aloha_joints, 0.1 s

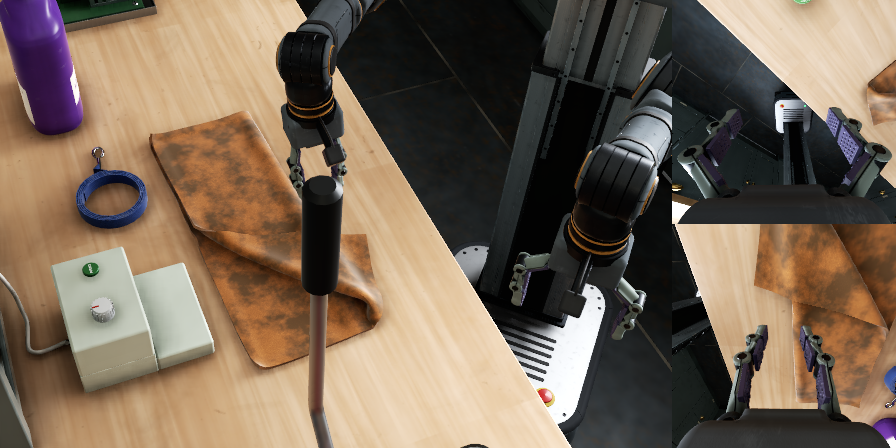R joints 3 31 108 38 -109 -31, 421 -313 91, -3 9 -100, 67 -73 -8, 44. L joints 46 -17 69 -13 -116 7, 599 83 204, 0 0 -100, 0 -100 0, 106. Torso joints 883. Camera 1313 58 1103, -61 -23 -75, -39 92 3
[0.808, -0.304, 1.200, -0.234, -2.018, 0.121, 1.00, 0.049, 0.537, 1.893, 0.664, -1.906, -0.539, 0.42, 0.883]

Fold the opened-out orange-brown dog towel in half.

[0.808, -0.304, 1.200, -0.233, -2.019, 0.121, 1.00, 0.050, 0.382, 1.933, 0.470, -1.950, -0.797, 0.42, 0.883]
